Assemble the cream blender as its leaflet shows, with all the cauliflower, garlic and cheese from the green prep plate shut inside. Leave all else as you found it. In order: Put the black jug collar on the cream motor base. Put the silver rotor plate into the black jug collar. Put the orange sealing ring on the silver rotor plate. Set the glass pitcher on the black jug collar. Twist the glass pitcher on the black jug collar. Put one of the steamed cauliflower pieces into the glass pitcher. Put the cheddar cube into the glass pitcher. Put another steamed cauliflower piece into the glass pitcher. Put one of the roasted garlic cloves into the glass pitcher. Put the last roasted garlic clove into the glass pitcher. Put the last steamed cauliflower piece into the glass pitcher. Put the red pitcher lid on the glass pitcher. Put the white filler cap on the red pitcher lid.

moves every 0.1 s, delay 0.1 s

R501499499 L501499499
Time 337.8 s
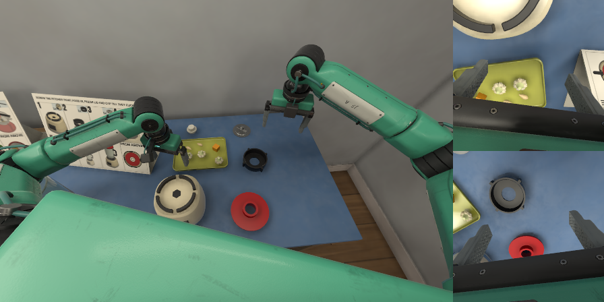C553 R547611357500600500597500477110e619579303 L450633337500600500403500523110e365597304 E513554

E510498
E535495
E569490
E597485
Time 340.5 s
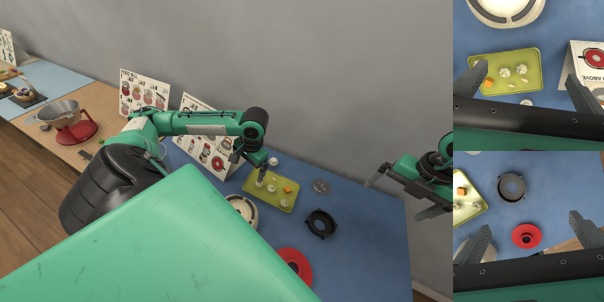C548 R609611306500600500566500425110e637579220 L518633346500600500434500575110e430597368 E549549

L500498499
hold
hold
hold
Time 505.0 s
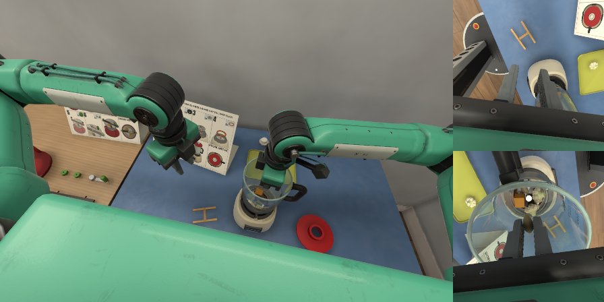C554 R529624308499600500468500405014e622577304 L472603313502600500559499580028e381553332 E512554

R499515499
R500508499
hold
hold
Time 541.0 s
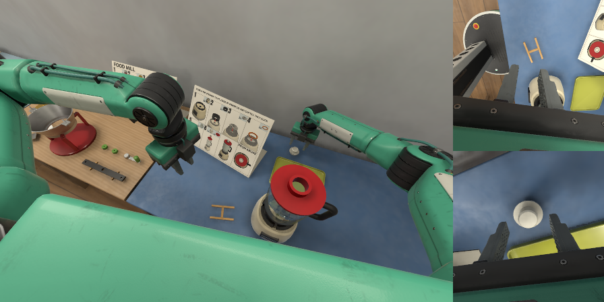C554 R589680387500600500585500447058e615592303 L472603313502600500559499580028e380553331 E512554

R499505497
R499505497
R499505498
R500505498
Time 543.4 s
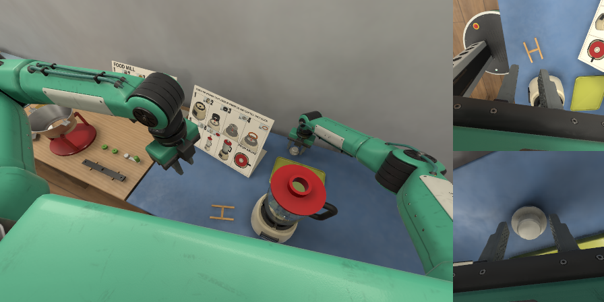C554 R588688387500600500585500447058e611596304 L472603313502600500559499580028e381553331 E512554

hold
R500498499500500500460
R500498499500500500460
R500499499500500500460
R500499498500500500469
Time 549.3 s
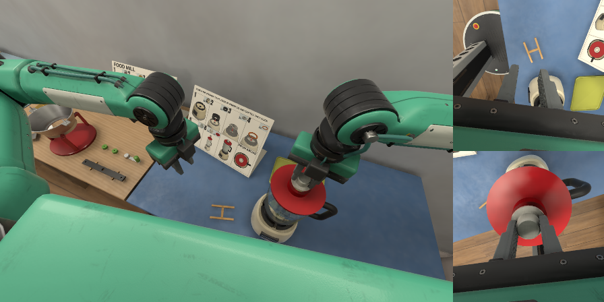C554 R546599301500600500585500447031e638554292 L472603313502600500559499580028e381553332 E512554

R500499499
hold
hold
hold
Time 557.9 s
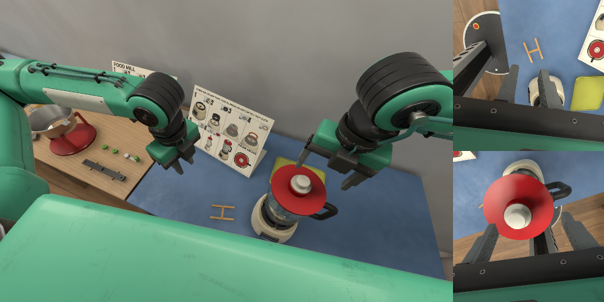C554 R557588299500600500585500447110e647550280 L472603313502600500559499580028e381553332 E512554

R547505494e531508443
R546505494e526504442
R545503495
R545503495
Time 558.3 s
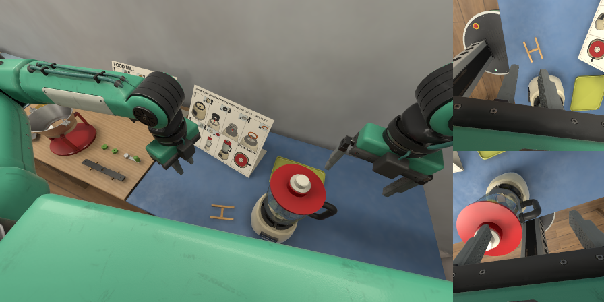C554 R579591297499600500585500447110e658553256 L472603313502600500559499580028e380553332 E512554

R547503495
R547503494
R544504494
R538504495
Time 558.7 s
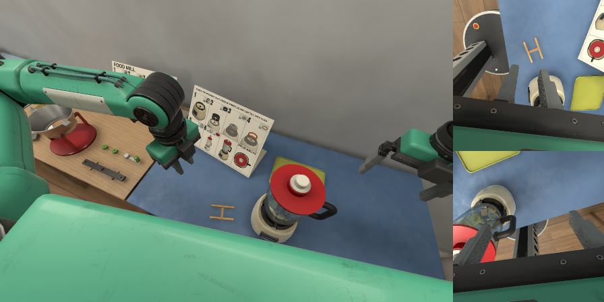C554 R599593296499600500585500447110e662555232 L472603313502600500559499580028e380553332 E512554

R531502496
R524501497
R518500498
R512500498
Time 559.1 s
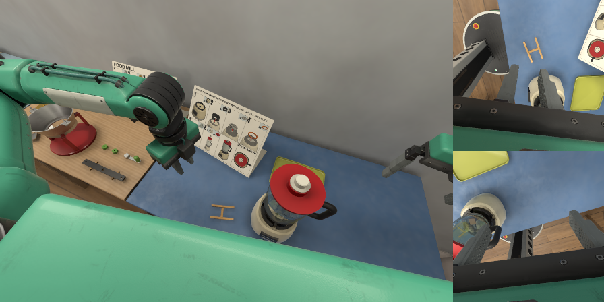C554 R608593295499600500585500447110e662555221 L472603313502600500559499580028e380553332 E512554

R506499498
hold
hold
hold
hold
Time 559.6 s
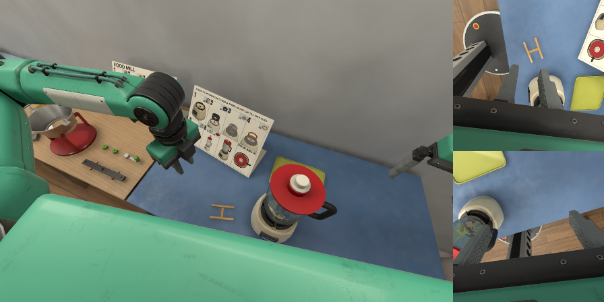C554 R610593294500600500585500447110e662555219 L472603313502600500559499580028e380553332 E512554

hold
R498499500
hold
hold
hold
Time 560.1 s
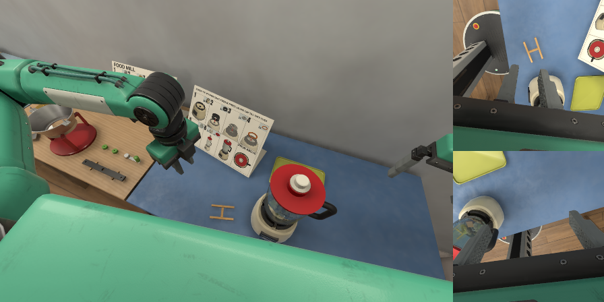C554 R610593295500600500585500447110e662555220 L472603313502600500559499580028e380553332 E512554

hold
hold
hold
hold
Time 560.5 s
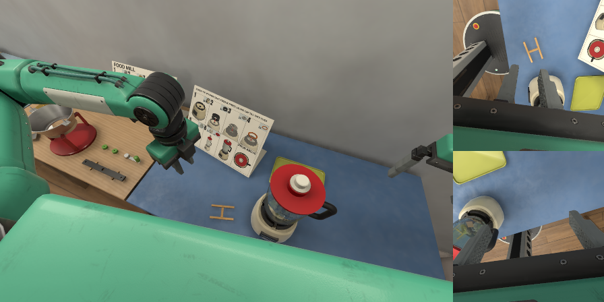C554 R610593295500600500585500447110e662555220 L472603313502600500559499580028e380553332 E512554

hold
hold
hold
hold
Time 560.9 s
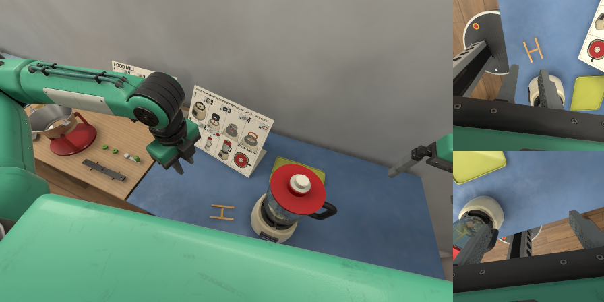C554 R610593295500600500585500447110e662555220 L472603313502600500559499580028e380553332 E512554

done
